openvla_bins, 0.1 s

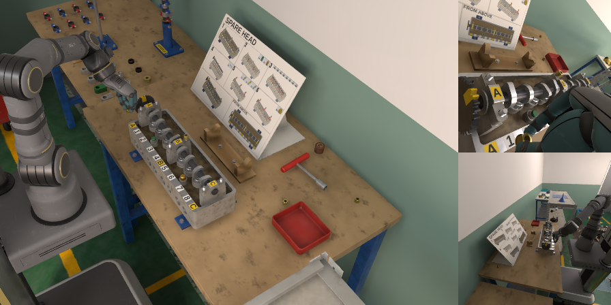R -295 -130 1418, -2 69 72, 88 35 -31, 2, tips 13 29 104, 13 49 105, 5 38 53. Base. Camera 1101, 2 -70 -72

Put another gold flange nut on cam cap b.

139 133 117 127 138 138 0 128 128 128 128 128 128 128 128 128 128 128 128
